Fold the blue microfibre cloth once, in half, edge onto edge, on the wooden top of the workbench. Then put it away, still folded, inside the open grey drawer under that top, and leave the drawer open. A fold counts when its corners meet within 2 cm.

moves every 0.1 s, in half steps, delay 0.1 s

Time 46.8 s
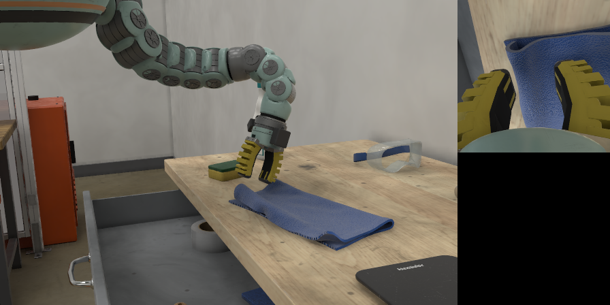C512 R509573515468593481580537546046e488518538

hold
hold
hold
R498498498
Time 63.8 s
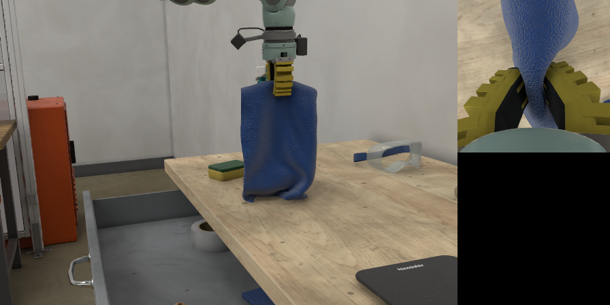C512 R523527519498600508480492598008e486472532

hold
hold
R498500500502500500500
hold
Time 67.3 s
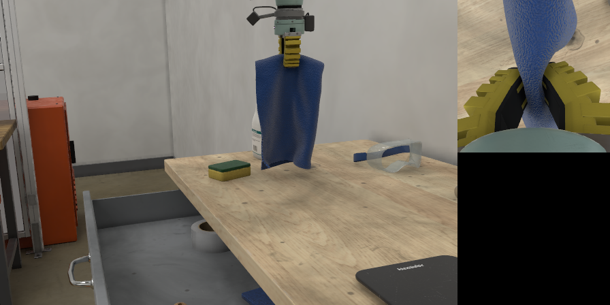C512 R533516558499600505489495599008e493460547

hold
hold
hold
hold
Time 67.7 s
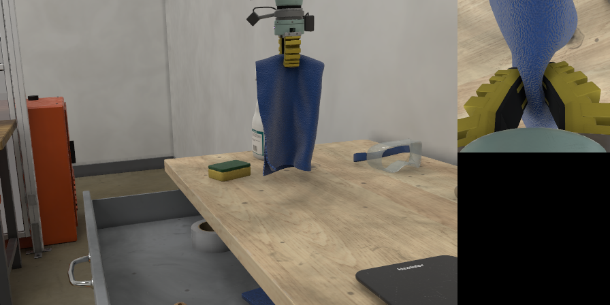C512 R533516558500600505489495599008e493460547

hold
hold
hold
hold
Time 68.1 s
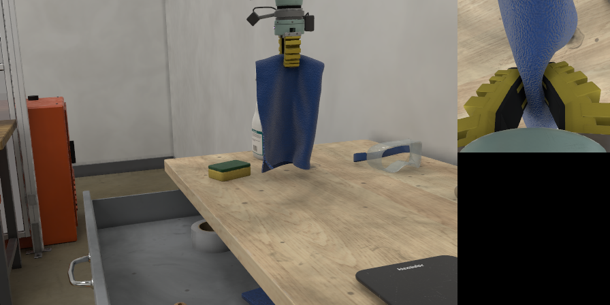C512 R533516558500600505489495599008e493460547

hold
hold
R500500500
hold
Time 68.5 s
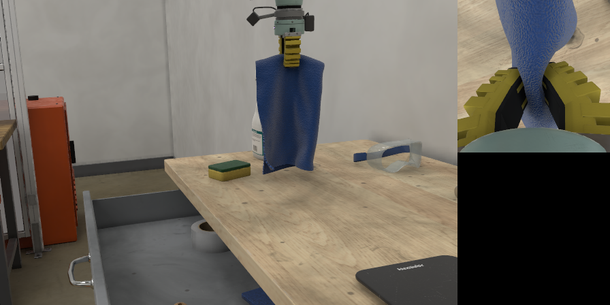C512 R533516558500600505489495599008e493460547

hold
hold
hold
hold
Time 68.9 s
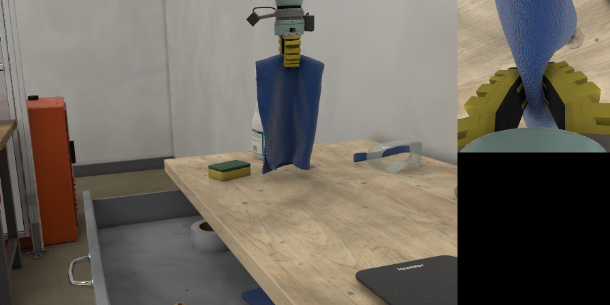C512 R533516558500600505489495599008e493460547

hold
hold
hold
hold
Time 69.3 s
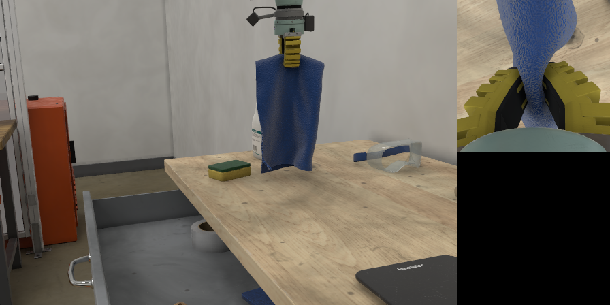C512 R533516558500600505489495599008e493460547

hold
hold
hold
hold
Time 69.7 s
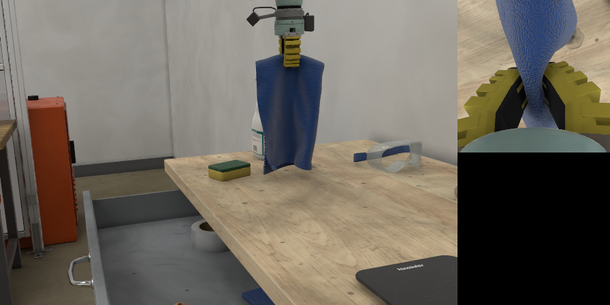C512 R533516558500600505489495599008e493460547

hold
hold
hold
hold
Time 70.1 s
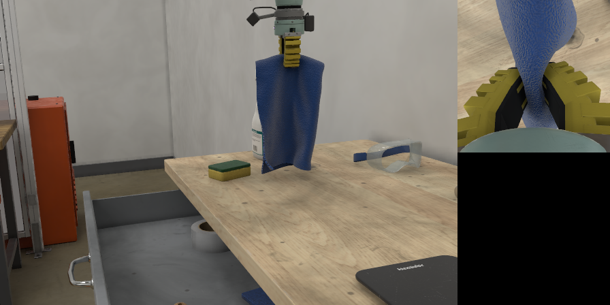C512 R533516558500600505489495599008e493460547

hold
hold
hold
hold
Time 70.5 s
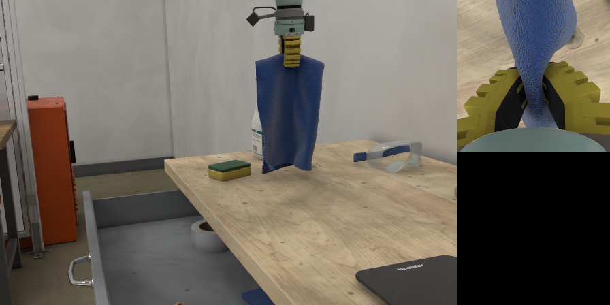C512 R533516558500600505489495599008e493460547

hold
hold
hold
hold
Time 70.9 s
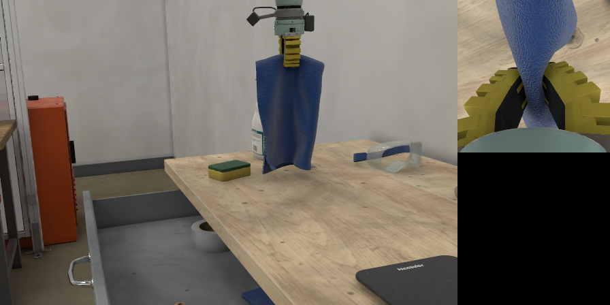C512 R533516558500600505489495599008e493460547

hold
hold
hold
hold
